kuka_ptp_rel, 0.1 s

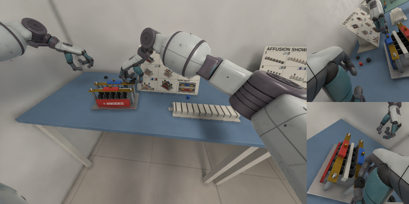R joints 122 -1 -76 71 100 -70 -31, 708 342 110, 0 0 -100, -18 98 0, 17, tips 24 32 133, 27 84 135, 9 55 93. L joints 4 98 34 76 135 -68 -61, 689 672 153, 11 -10 -99, -70 70 -14, 18, tips 25 -32 134, 25 -85 135, 9 -55 92. Torso joints 282. Camera 256 31 420, 71 28 -65, 37 -93 0

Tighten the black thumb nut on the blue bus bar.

R: GRIP(14.6)
R: SET_thumb({thumb_x -6.3, thumb_y 1.0, thumb_z -0.6})
R: SET_index({index_x 5.7, index_y -3.4, index_z 0.0})
L: GRIP(18.4)
